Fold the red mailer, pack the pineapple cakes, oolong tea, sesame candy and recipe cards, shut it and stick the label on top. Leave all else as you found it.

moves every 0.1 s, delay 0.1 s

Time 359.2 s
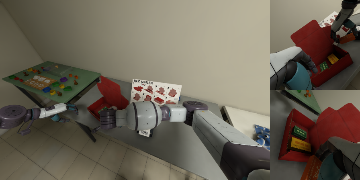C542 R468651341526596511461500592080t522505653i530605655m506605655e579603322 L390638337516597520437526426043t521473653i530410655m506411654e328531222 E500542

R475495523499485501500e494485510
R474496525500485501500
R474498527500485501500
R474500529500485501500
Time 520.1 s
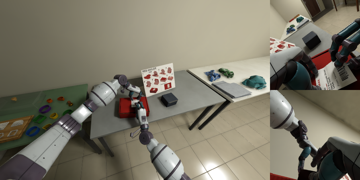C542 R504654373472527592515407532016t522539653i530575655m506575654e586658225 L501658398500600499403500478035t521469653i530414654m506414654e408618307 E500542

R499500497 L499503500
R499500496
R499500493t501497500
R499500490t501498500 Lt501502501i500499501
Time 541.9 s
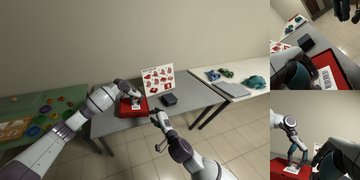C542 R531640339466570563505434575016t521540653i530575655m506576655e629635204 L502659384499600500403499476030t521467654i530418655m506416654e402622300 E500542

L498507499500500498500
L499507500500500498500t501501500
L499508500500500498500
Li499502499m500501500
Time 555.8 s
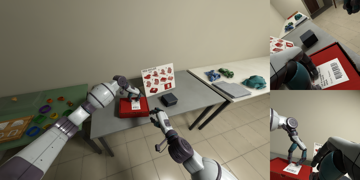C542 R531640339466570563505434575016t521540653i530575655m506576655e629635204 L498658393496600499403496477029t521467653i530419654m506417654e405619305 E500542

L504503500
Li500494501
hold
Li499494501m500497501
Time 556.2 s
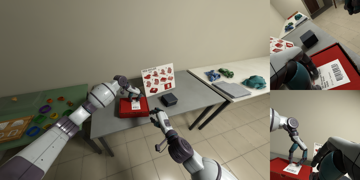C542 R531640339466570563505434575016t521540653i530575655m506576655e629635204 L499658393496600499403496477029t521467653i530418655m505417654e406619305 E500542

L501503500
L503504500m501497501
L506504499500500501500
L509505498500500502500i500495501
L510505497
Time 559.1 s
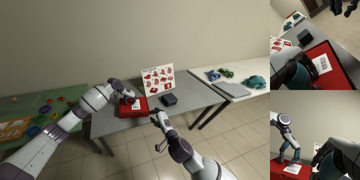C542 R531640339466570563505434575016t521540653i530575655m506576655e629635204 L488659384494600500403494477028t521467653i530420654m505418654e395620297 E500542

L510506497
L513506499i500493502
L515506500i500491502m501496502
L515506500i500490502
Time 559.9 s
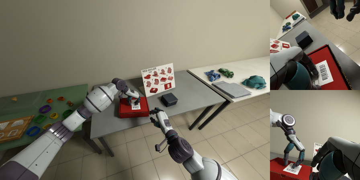C542 R531640339466570563505434575016t521540653i530575655m506576655e629635204 L497659383494600499403494477028t521467653i530420654m506419654e400621300 E500542

L514506500i500489502m500494502
L513507499i500489502
L510507497
L507507494i500490502m500495502
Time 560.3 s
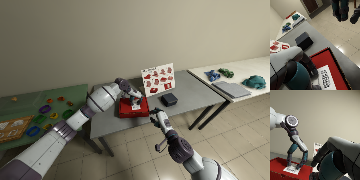C542 R531640339466570563505434575016t521540653i530575655m506576655e629635204 L502659383494600499403494477030t521467653i530417654m506417654e404622301 E500542

L505507491
L503507489
L502507488
L501507487i501495501
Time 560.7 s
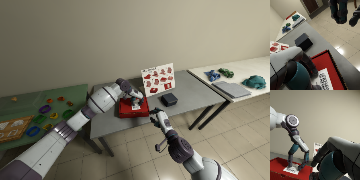C542 R531640339466570563505434575016t521540653i530575655m506576655e629635204 L504658380495600500403495477033t521467653i529413655m506414655e403623300 E500542

L500507488i501498500m500499500
L499506489i502500500
L497506491i502503500m500501500
L493506493i501504500
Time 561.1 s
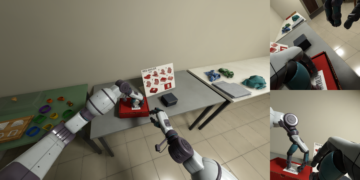C542 R531640339466570563505434575016t521540653i530575655m506576655e629635204 L504658376495600500403495476036t521467653i529410656m506414655e401624298 E500542

L490506495i501505500m500502500
L487506497i500508499m500502499
L485506498i500510499m500502499
L485506499i499510498
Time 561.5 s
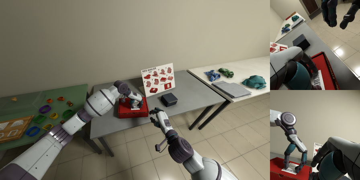C542 R531640339466570563505434575016t521540653i530575655m506576655e628635204 L501658374495600500403495477035t521467653i531409656m506415655e398624296 E500542

L485505499i499509498
L485505500i499508498
L485504500
L486504499i500506499
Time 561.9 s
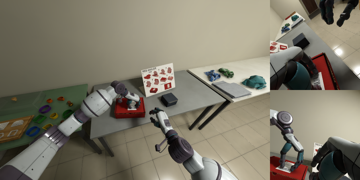C542 R531640339466570563505434575016t521540653i530575655m506576655e628635204 L496659374495600499403495477030t521467653i530417655m506417654e395623294 E500542

L486504499
L485505499i500504499
L488505499
Li499502500
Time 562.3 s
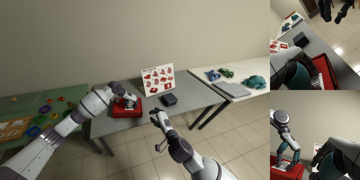C542 R531640339466570563505434575016t521540653i530575655m506576655e628635204 L491659374494600500403494477029t521467653i530419654m506418654e391622292 E500542

Lm500498501
hold
Li499501500
L498503500m500498501
L498499500i499500500
L498496500m500498501
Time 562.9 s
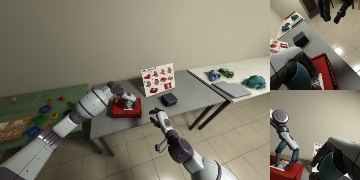C542 R531640339466570563505434575016t521540653i530575655m506576655e628635204 L489659373494600499403494477029t521467653i529419655m506417654e391622292 E500542

L498494500i501498500
L497495499m500501500
L495498498i501498500
L493501498
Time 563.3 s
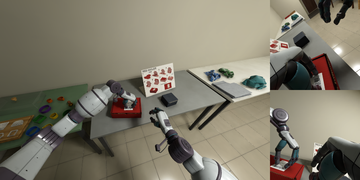C542 R531640339466570563505434575016t521540653i530575655m506576655e629635203 L489657373494600499403494477030t521467653i530418654m506416655e390621292 E500542

L492504499
L494505499
hold
hold
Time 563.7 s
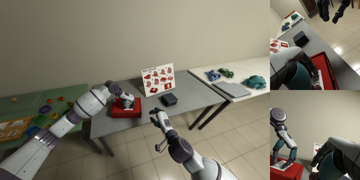C542 R531640339466570563505434575016t521540653i530575655m506576655e629635203 L486658373494600499403493477030t521467653i530417654m506417655e388621291 E500542

hold
L500502500
L500504500
L500505500
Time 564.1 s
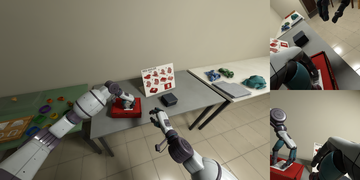C542 R531640339466570563505434575016t521540653i530575655m506576655e628635204 L486658373493600499403493477030t521467653i530417654m506417655e388621291 E500542

L499505500
L499505500
Lm500499500
L498505500
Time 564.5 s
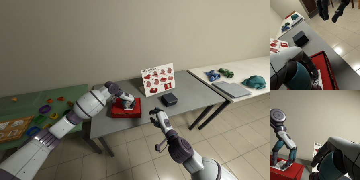C542 R531640339466570563505434575016t521540653i530575655m506576655e628635204 L486659373494600499403494477029t521467653i530418654m506417654e388622290 E500542

L497505500
L495505500i500499500
L492504500i500499500
L490504500i500500501
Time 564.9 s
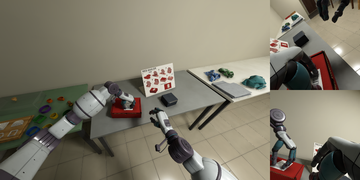C542 R531640339466570563505434575016t521540653i530575655m506576655e628635204 L485659373495600499403495477031t521467653i530415654m506416654e387622290 E500542

L489504500
L488504500
L487505500i499504499
L488505500i499505499
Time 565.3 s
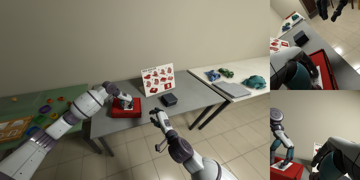C542 R531640339466570563505434575016t521540653i530575655m506576655e628635204 L481658373495600499403495477032t521467653i530413656m506416654e385621289 E500542

L489504500
L488504500i500504499
L488504500i500503500
L489504500
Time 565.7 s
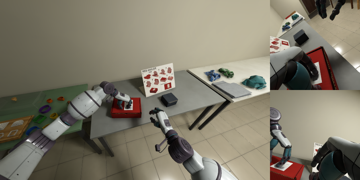C542 R531640339466570563505434575016t521540653i530575655m506576655e628635204 L477659373494600499403494477030t521467653i529417654m506416654e383620287 E500542

L490503500
L491504500
L493504500
hold
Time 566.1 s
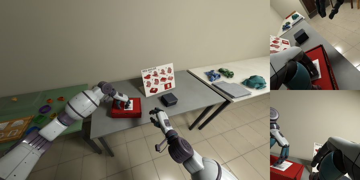C542 R531640339466570563505434575016t521540653i530575655m506576655e628635204 L474659373495600499403494477030t521467653i529418655m506416654e381619286 E500542

L497504500i501501499
hold
Li501500499
hold
R502499500t500497500i500503500m500503500 L498501500t500504500i500494500m500496500
R506498499t500494500i500507500m500506500 L498495500t500508501i499491501m500491501
R508497498500499500500t500491500i500510500m500509500 L499489500t500511500i499489500m500487500
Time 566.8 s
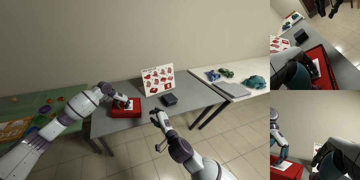C542 R531640339466570563505434575019t521539653i530577655m506578655e630634203 L473659372494600499403494477034t521469653i530415654m506414654e380619286 E500542

R510496497t500489500i500511500m500511500e510491495 L500486500t500512500i500489500m500488500
R510496496500499500500t500489500i500511500m500511500 L499486499t500512500i500489500m500490500
R510496496500499500500t500488500i500511500m500511500e515486499 L497485499500499500500t500511500i500489500m500491500
R510495497t500488500i500511500m500511500 L494482499500498500500t500511500i500489500m500490500
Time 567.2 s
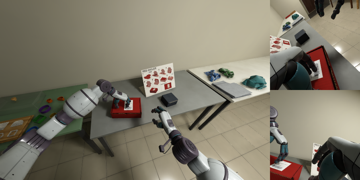C542 R535638338465570562504435575041t521528653i530589655m506589655e633630202 L473654372493600499403493477059t521481653i530403654m506401654e379618286 E500542

R510496498500499499500t500488500i500511500m500511500e519481504 L491483497500496500500t500511500i500489500m500490500
R510497497t500489500i500511500m500511500 L488482496500495500500t500512500i500489500m500489500
R510495498500499500500t500489500i500511500m500511500 L484480496500495500500t500512500i500489500m500489500
R510497497t500489500i499511500m500511500 L483481495499494500500t500512500i500490500m500489500
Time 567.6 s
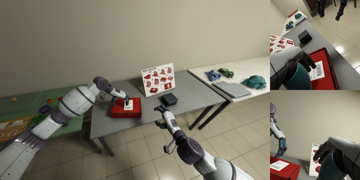C542 R539636337464570562503434575072t521512654i530604655m506604655e641622202 L468645371494600499404494471090t521497653i530387654m506387655e374614285 E500542

R510496497500499500500t500488500i499511500m500511500 L481481494499494500500t500511500i500490501m500489500
R510496496t500488500i500511500m500511500e514484499 L479482494500494500500t501510499i500492501m500489500
R510496497500499500500t500488500i500511500m500511500 L476485493500493500500t501507499i500495500m500492500
R510496497500499500500t500489499i500511499m500511500e515481502 L473487492500493500500i500496499m500495500
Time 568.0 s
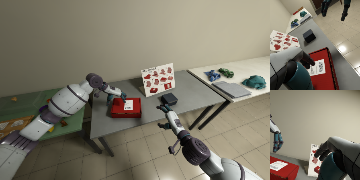C542 R543634335463570562502434575101t521497654i530619655m506618655e646616201 L460637369494600499407494463117t521511653i530374655m506373655e367610280 E500542

R509495498t501491498i500509498m500510499 L471487491500493500500
R510495498500499500500e514481502 L470488490500493500500i500497499
R510496498500499500500 L470489490499493500500
R510496498i500503499 L469489490499493500500
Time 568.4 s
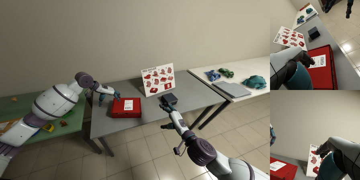C542 R547633334462570561501434575119t521487652i530627654m506629654e651610202 L450633365494600498411494455119t522513652i530372654m506370655e360606274 E500542

R509497498500499500500 L470489489500493500500
R506498497 L470489489500493501500
R504499499 L470489489500493501500
R502500500 L470489490499493500500
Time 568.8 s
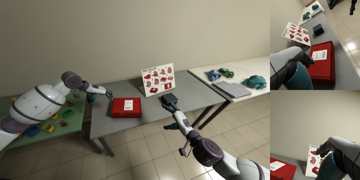C542 R551631333461569561500434575119t522486652i530628654m506630654e654604200 L436627360494600498417494445119t522513652i530370654m506370655e349598263 E500542

L470489489499493500500
L476491491500495500500
L487495495500497500500
hold
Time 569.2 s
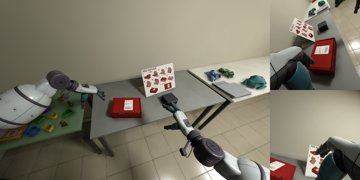C542 R551631333461569561500434575119t522486652i530628654m506630654e654604200 L425623356494600497422494438119t522513652i530370654m506370655e343591255 E500542

hold
hold
hold
R500500499 L500500500
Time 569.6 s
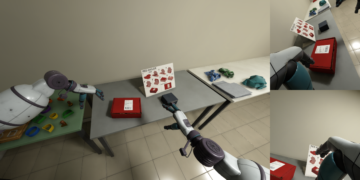C542 R551631333461570561500434575119t522486652i530628654m506630654e654604200 L425623356494600497422494438119t522513652i530370654m506370655e343591255 E500542

hold
hold
hold
hold
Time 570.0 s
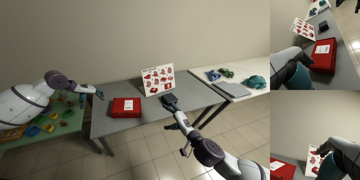C542 R551631333461570561500434575119t522486652i530628654m506630654e654604200 L425623356494600497422494438119t522513652i530370654m506370655e343591255 E500542

hold
hold
hold
hold
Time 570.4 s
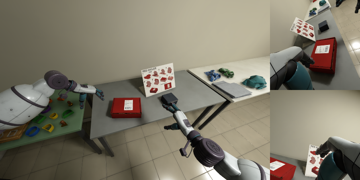C542 R551631333461570561500434575119t522486652i530628654m506630654e654604200 L425623356494600497422494438119t522513652i530370654m506370655e343591255 E500542

hold
hold
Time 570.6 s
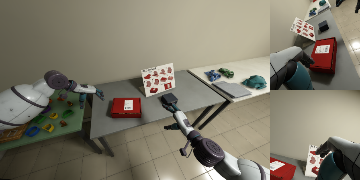C542 R551631333461570561500434575119t522486652i530628654m506630654e654604200 L425623356494600497422494438119t522513652i530370654m506370655e343591255 E500542

hold
hold
hold
hold
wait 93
done
